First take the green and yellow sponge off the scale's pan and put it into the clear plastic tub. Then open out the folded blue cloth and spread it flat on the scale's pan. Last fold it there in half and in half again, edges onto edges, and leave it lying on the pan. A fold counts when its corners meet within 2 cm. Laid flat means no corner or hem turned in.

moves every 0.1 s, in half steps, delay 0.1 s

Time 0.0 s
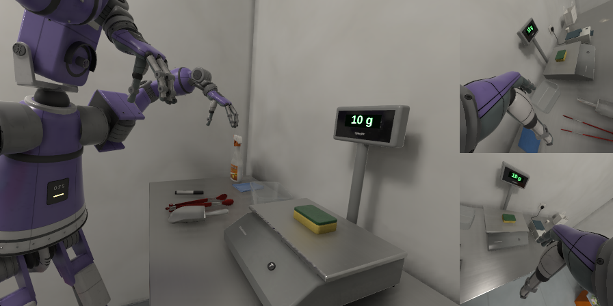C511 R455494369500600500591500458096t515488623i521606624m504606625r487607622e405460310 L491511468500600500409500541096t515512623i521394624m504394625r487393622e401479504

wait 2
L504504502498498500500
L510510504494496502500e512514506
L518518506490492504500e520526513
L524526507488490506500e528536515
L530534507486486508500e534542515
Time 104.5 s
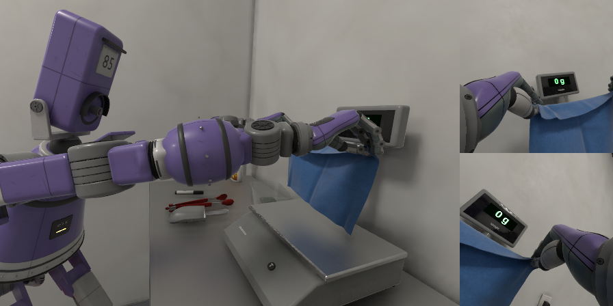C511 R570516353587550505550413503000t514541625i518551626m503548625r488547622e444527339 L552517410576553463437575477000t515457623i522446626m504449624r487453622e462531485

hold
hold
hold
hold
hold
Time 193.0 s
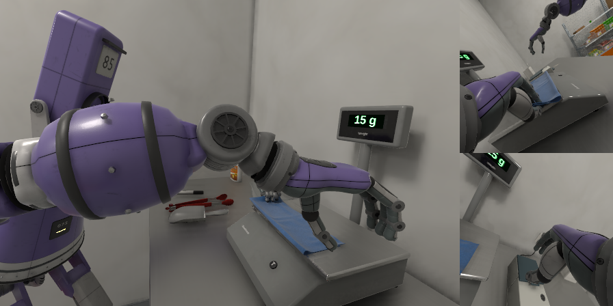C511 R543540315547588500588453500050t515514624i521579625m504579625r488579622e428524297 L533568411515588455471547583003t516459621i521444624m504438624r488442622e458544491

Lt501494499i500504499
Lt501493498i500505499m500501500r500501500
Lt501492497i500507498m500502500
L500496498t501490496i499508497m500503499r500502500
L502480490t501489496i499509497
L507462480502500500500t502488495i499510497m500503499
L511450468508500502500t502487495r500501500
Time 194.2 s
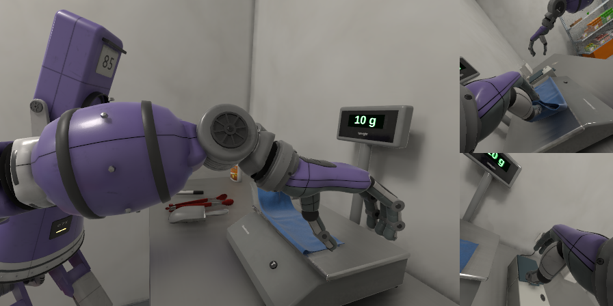C511 R543540315547588500588453500050t515514624i521579625m504579625r488579622e428524297 L537553399511594468469533589000t516457622i521444625m504444624r488446622e469536478

L517462444520500507500t502486494i499513495m500503499r500501500
L513474456516500504500t502485494r500501500
L507488478i499513495
L502496494m500503499
Li498514495r500501500
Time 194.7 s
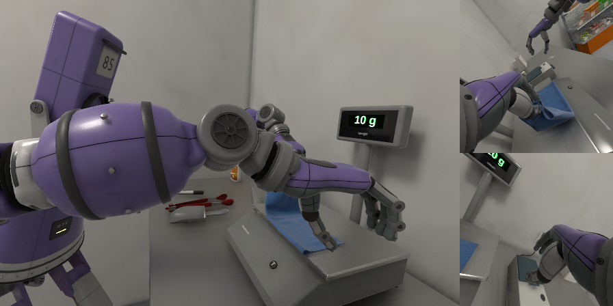C511 R543540315547588500588453500050t515514624i521579625m504579625r488579622e428524297 L541545387505599484467517593000t516457623i522444625m504445624r488448622e478526460

hold
R500500500 L500500500t502484493
Lm500503499
Lr500501500
L500500498
L507504480508500502500
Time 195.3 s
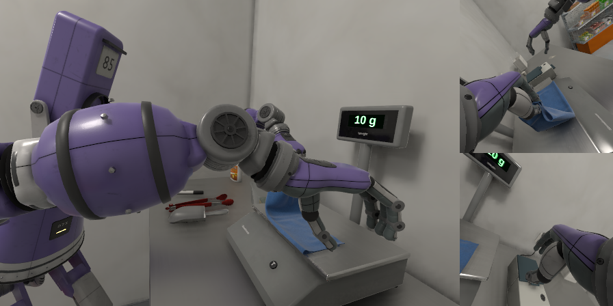C511 R543540315547588500588453500050t515514624i521579625m504579625r488579622e428524297 L541545388506598483467518593000t515457623i521444626m504446624r488449622e478526460

L515510458516500506500
L520514438524500509500
L524518431528500509500
L522524433524500507500i499515495
L520530436514500504500
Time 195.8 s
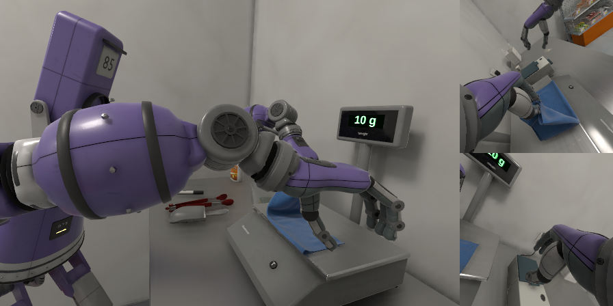C511 R543540315547588500588453500050t515514624i521579625m504579625r488579622e428524297 L545548377500600499467501594000t515457623i521444626m504446624r488450622e482522441

L517536444506500500500t502483493
L517540452m501503499r500501500
L515540458498500498500i500515494
L513534464496500498500
L509522476t502482492m500504498
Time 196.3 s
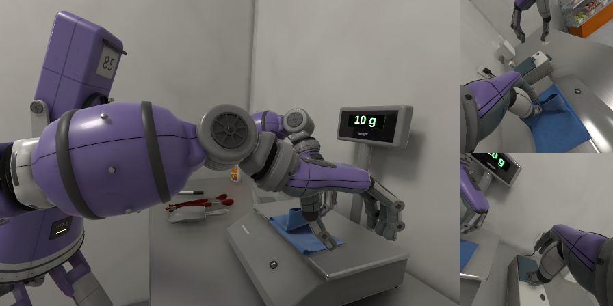C511 R543540315547588500588453500050t515514624i521579625m504579625r488579622e428524297 L549557363498600505467495594000t515457623i521444626m504446624r488450622e483525418

hold
hold
L500500502
hold
hold
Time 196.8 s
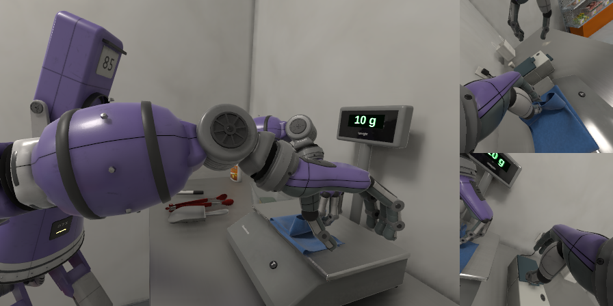C511 R543540315547588500588453500050t515514624i521579625m504579625r488579622e428524297 L551560360499600503467496594000t515457623i523445626m504446624r488451622e482527414

L500500500
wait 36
L506510486494500498500
L511520472488500496500
L511526472488500496500
L509524480490500496500
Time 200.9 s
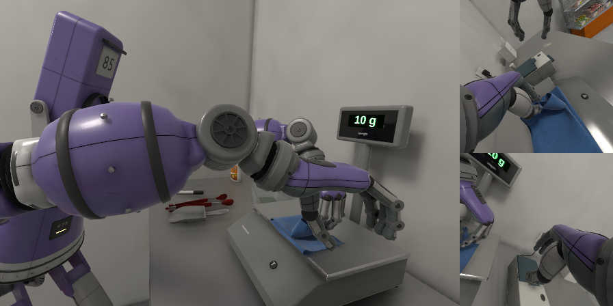C511 R543540315547588500588453500050t515514624i521579625m504579625r488579622e428524297 L552562357500600499467501594000t515457623i523445626m504446624r488451622e482528413

L504516490
hold
hold
hold
L498500498496500500500t502486494i497512495m500502499r500498500
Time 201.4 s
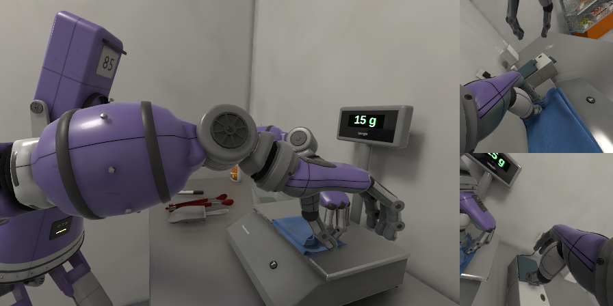C511 R543540315547588500588453500050t515514624i521579625m504579625r488579622e428524297 L553565355502600495467505594000t515457623i523445626m504446624r488451622e483531415

L494498496492500498500t501500499i498500498m500494500r500492500e509500542
L496496496490500496500t500516501i499488499m500485501r500481500
L498496496488500496500t500522502i500483500m500483501r500478501
L502500492488500498500t500522502i500484500m500487501r500485500
L504496492490500498500t500511500i500492500
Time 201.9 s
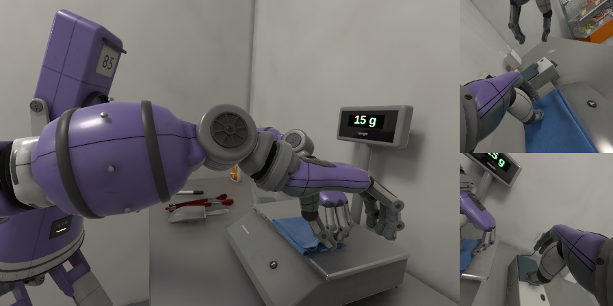C511 R543540315547588500588453500050t515514624i521579625m504579625r488579622e428524297 L552565353505599487467513593026t515473624i521432626m504431625r487431623e484532422

L504496490490500496500t500503500
L504496490488500496500
L502496490488500498500
L504496490490500498500
L504496488490500496500
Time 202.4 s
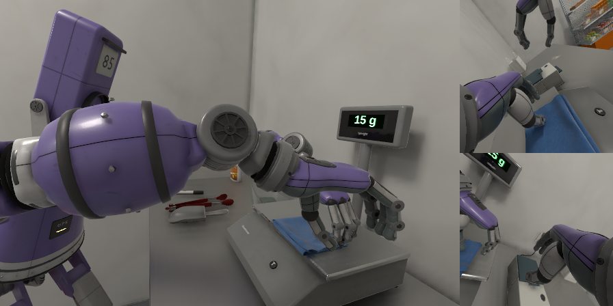C511 R543540315547588500588453500050t515514624i521579625m504579625r488579622e428524297 L553563350507597478468523592037t515479624i521427625m504427625r487428622e485534425

L502496488490500496500
L502496490490500496500
L504492492490500498500
L502474494
L500452498
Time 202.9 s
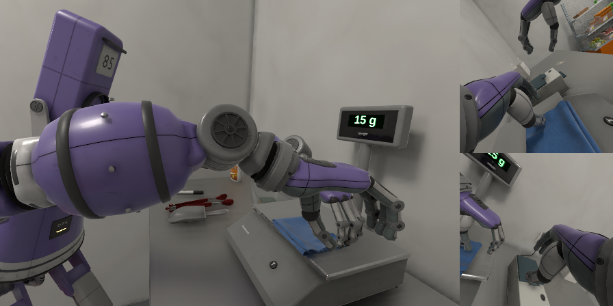C511 R543540315547588500588453500050t515514624i521579625m504579625r488579622e428524297 L555562347510595470468532589036t515479624i521427625m504427625r487428622e485536426

L494432512504500500500
L487424526508500502500
L487432528510500502500
L489454522508500502500
L494476512
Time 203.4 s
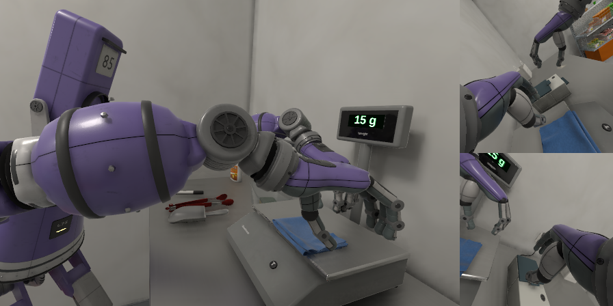C511 R543540315547588500588453500050t515514624i521579625m504579625r488579622e428524297 L552545352509596474468527591036t515479624i521427625m504427625r487428622e484527425

hold
hold
hold
L494516510506500502500e502496512
L489534522514500504500e499498524
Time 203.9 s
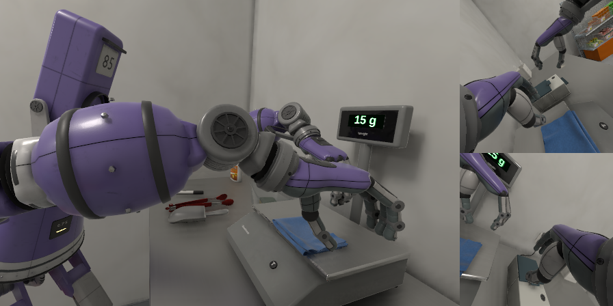C511 R543540315547588500588453500050t515514624i521579625m504579625r488579622e428524297 L552543353509597476468526591036t515479624i521427625m504427625r487428622e484525425

L485550536520500507500
L483558542522500509500
L483560542522500509500
L485550532518500506500
L492536518512500504500
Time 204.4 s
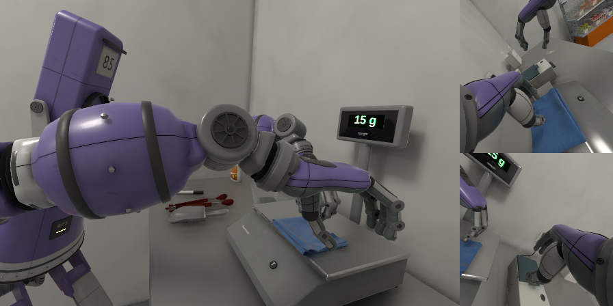C511 R543540315547588500588453500050t515514624i521579625m504579625r488579622e428524297 L547557363503600493467507594036t515479624i521427625m504427625r487428622e484527433

L496528510
L498526504
L500524502
L500522500
L500522500
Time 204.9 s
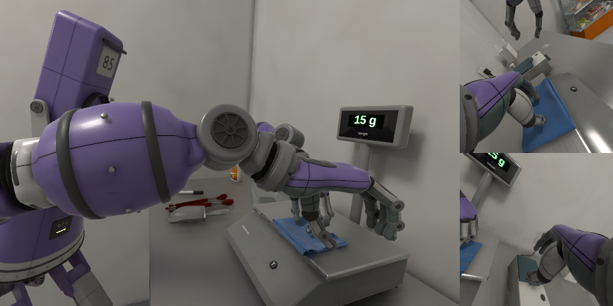C511 R543540315547588500588453500050t515514624i521579625m504579625r488579622e428524297 L546564365501600497467503594036t515479624i521427625m504427625r487428622e484530436

L500516500
hold
hold
L508502504
L516502510
